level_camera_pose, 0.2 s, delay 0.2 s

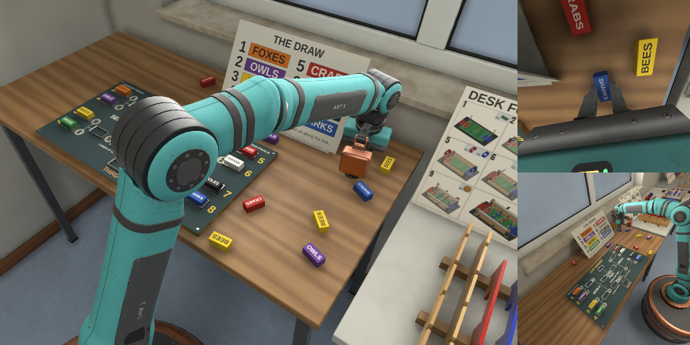R 273 731 759, 0 100 0, 90 0 -43, 23. Camera 1556, 0 71 70, 100 0 0
R568683440500600500590500457023

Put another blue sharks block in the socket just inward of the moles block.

R561675439500600500594500465000
